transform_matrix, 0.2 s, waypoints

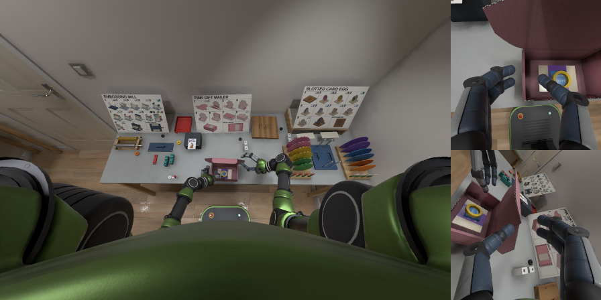R 437 -112 185, 42 88 -21, 56 -7 82, 36, tips 0 -28 145, 12 26 146, -12 25 147. L 393 93 90, 63 -8 -77, -15 -99 -2, 36, tips 0 28 145, 12 -25 147, -12 -25 147. Base. Head 0 64. Camera 92 0 1048, 43 0 -90, 0 -100 0
right matrix: -0.710 0.563 0.422 0.437 0.466 -0.073 0.882 -0.112 0.528 0.823 -0.210 0.185; gripper: 0.036; thumb: 0.000 -0.028 0.145; index: 0.012 0.026 0.146; middle: -0.012 0.025 0.147
left matrix: 0.759 -0.147 0.635 0.393 -0.123 -0.989 -0.082 0.093 0.640 -0.016 -0.768 0.090; gripper: 0.036; thumb: 0.000 0.028 0.145; index: 0.012 -0.025 0.147; middle: -0.012 -0.025 0.147
base: 0.000 0.000 0.000
head: -0.001 1.122

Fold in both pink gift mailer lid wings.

right matrix: -0.435 0.758 0.487 0.457 0.567 -0.190 0.802 -0.114 0.700 0.624 -0.347 0.184; gripper: 0.040; thumb: 0.000 -0.029 0.145; index: 0.012 0.028 0.146; middle: -0.012 0.027 0.147
left matrix: 0.731 -0.422 0.536 0.404 -0.334 -0.906 -0.259 0.112 0.595 0.010 -0.803 0.100; gripper: 0.040; thumb: 0.000 0.029 0.145; index: 0.012 -0.027 0.147; middle: -0.012 -0.027 0.147
head: 0.000 1.122
